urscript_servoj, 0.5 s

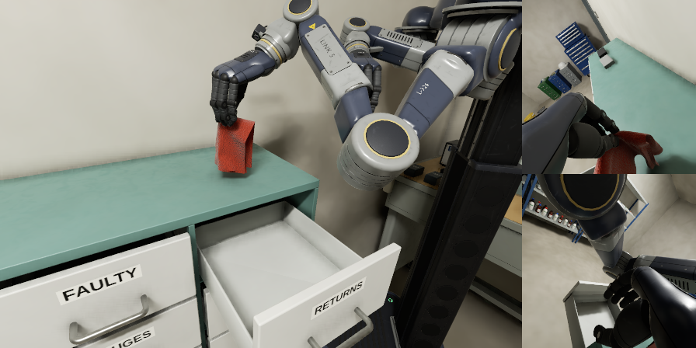R joints -102 81 77 115 -27 -114 -86, 241 175 1173, -5 34 -94, -12 93 34, 41, tips 15 19 124, 21 75 125, 4 75 125, -13 75 122, -28 77 109. L joints 47 63 -57 110 17 -112 67, 523 309 1162, 22 5 -98, -69 -70 -19, 0, tips 15 -42 125, 23 -55 127, 1 -50 126, -13 -47 121, -28 -49 109. Torso joints 677. Camera 327 814 1285, 20 -88 -42, -97 -24 3
servoj([-1.7848, 1.4198, 1.3437, 2.0032, -0.4700, -1.9849, -1.5085]) # right
rq_move(145) # right
set_thumb([0.015, 0.019, 0.124]) # right
set_index([0.021, 0.075, 0.125]) # right
set_middle([0.004, 0.075, 0.125]) # right
set_ring([-0.013, 0.075, 0.122]) # right
set_little([-0.028, 0.077, 0.109]) # right
servoj([0.8201, 1.1034, -0.9935, 1.9174, 0.3021, -1.9523, 1.1720]) # left
rq_move(255) # left
set_thumb([0.015, -0.042, 0.125]) # left
set_index([0.023, -0.055, 0.127]) # left
set_middle([0.001, -0.050, 0.126]) # left
set_ring([-0.013, -0.047, 0.121]) # left
set_little([-0.028, -0.049, 0.109]) # left
set_torso([0.677])

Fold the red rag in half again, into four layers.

servoj([-1.7858, 1.4196, 1.3435, 2.0041, -0.4699, -1.9844, -1.5086]) # right
rq_move(146) # right
set_index([0.021, 0.074, 0.125]) # right
set_middle([0.004, 0.074, 0.125]) # right
servoj([0.8180, 1.1062, -0.9890, 1.9130, 0.3070, -1.9550, 1.1687]) # left
set_thumb([0.020, -0.079, 0.105]) # left
set_index([0.019, -0.032, 0.116]) # left
set_middle([0.004, -0.040, 0.120]) # left
set_ring([-0.013, -0.047, 0.122]) # left
